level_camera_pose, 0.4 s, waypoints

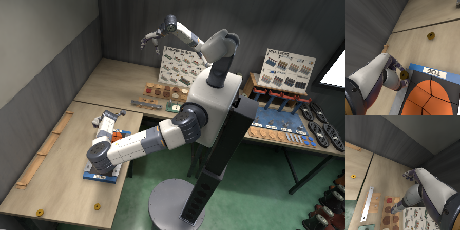R -38 634 1244, 0 100 0, -90 0 44, 96, tips 15 -12 123, 21 106 124, 4 106 125, -13 107 122, -28 104 102. L -260 1007 874, 0 100 0, 67 0 -74, 15, tips 15 -25 124, 15 -66 125, 6 -45 63, -10 -43 56, -22 -42 51. Camera 1066, 11 68 73, 99 -16 0
R490658561500600500410500544096t500500500i500500500m500500500r500500500l500500500 L435752468500600500567500426015t500500500i500500500m500500500r500500500l500500500

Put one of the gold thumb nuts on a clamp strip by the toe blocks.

L435752468500600500567500426001t500491498i501509498
